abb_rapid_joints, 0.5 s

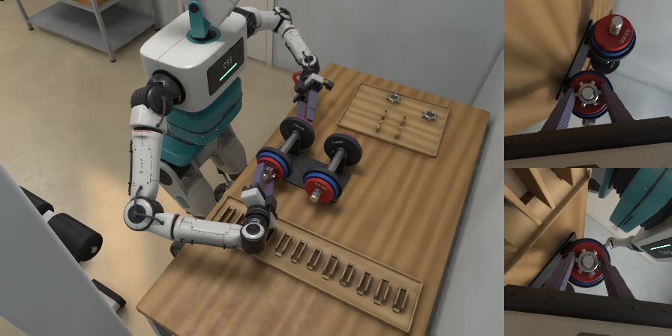R joints 32 52 -32 87 136 -95 156, 372 -170 85, -35 91 -22, -50 1 87, 55. L joints -4 68 -20 129 -52 28 -136, 379 99 85, 34 -92 -21, 50 -1 87, 56. Torso joints 319. Base. Camera 713 -831 988, -33 56 -76, 87 49 -1
T_ROB_R: MoveAbsJ [32.1,51.6,-32.4,87.3,135.7,-94.7,155.6], vmax, fine, tool0;
T_ROB_R: g_MoveTo 55.4;
T_ROB_L: MoveAbsJ [-4.3,67.9,-19.5,128.8,-52.0,27.8,-136.2], vmax, fine, tool0;
T_ROB_L: g_MoveTo 56.1;
Set_torso [318.5];
Set_base [0.0,0.0,0.0];

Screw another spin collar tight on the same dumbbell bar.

T_ROB_R: MoveAbsJ [31.6,52.1,-31.7,88.4,135.2,-93.8,154.4], vmax, fine, tool0;
T_ROB_R: g_MoveTo 70.5;
T_ROB_L: MoveAbsJ [-2.6,68.8,-20.9,128.9,-52.2,27.7,-133.4], vmax, fine, tool0;
T_ROB_L: g_MoveTo 70.5;
